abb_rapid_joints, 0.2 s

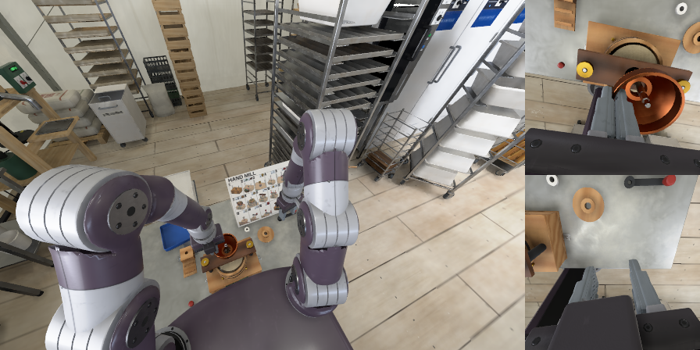R joints 18 24 5 133 0 18 -29, 333 -279 279, 0 0 -100, 18 -98 0, 43. L joints -32 26 -5 139 -1 20 -148, 300 39 293, 0 1 -100, -1 -100 -1, 5. Torso joints 858. Base. Camera 16 -32 934, 63 -26 -73, -39 -92 0
T_ROB_R: MoveAbsJ [18.3,23.5,5.2,133.3,0.2,18.0,-29.1], vmax, fine, tool0;
T_ROB_R: g_MoveTo 43.1;
T_ROB_L: MoveAbsJ [-32.2,25.9,-4.8,139.2,-0.7,19.9,-147.8], vmax, fine, tool0;
T_ROB_L: g_MoveTo 5.2;
Set_torso [858.1];
Set_base [0.0,0.0,0.0];

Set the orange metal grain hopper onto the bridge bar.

T_ROB_R: MoveAbsJ [18.3,22.9,4.8,133.5,0.2,18.8,-29.1], vmax, fine, tool0;
T_ROB_L: MoveAbsJ [-32.2,28.9,-2.8,138.9,-0.6,14.8,-148.0], vmax, fine, tool0;
T_ROB_L: g_MoveTo 0.2;
Set_torso [854.1];
